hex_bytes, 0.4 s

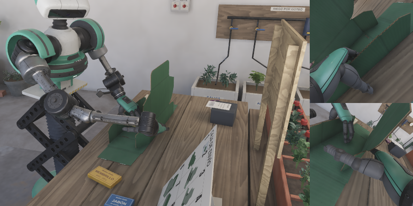R -25 586 921, -10 97 22, 32 -18 93, 96, tips 115 29 67, 25 141 100, 4 154 102, -18 145 97, -40 123 85. L -124 610 1120, 2 100 0, -84 1 55, 96, tips 15 10 124, 21 -104 125, 4 -106 125, -13 -105 122, -28 -102 104. Base. Camera 1406, 0 41 91, 100 0 0

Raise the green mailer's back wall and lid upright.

7EB8508107F87D981B0008008008008008008008008008008008008008008008008008008008008008000138008008008008008007FC81D7FD800800800800800800800800800
